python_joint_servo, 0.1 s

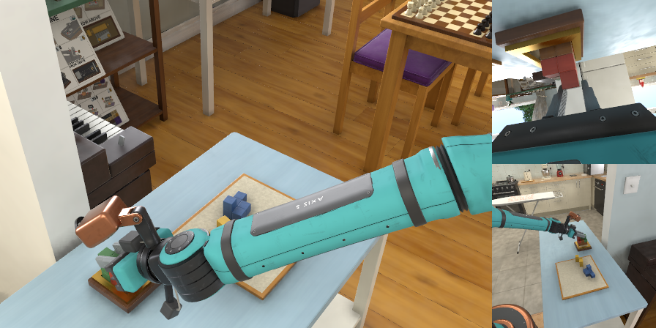R joints -31 5 114 -80 30 97, 769 303 88, 87 -5 -50, 5 100 0, 29. Camera 240 717 808, 41 -66 -63, -84 -55 2
arm.servo_j([-0.547, 0.089, 1.987, -1.395, 0.520, 1.692])
arm.gripper.move(0.029)

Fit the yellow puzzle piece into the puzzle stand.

arm.servo_j([-0.572, 0.058, 1.991, -1.327, 0.575, 1.646])
